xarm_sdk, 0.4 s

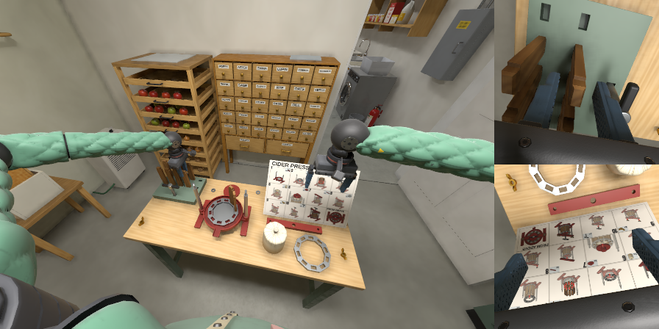R 568 -189 353, 0 0 -100, 0 100 0, 110. L 728 477 155, 0 0 -100, -100 3 0, 36. Camera 146 16 802, 73 13 -67, 17 -99 0
right.set_servo_cartesian([567.7, -189.0, 353.3, -179.9, -0.1, 180.0])
right.set_gripper_position(850)
left.set_servo_cartesian([727.7, 477.3, 155.0, -179.8, -0.1, -91.5])
left.set_gripper_position(278)

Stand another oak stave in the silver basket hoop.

right.set_servo_cartesian([567.9, -189.0, 353.3, -179.9, 0.0, 179.9])
left.set_servo_cartesian([728.0, 477.1, 154.9, -179.7, 0.0, -91.5])
left.set_gripper_position(0)
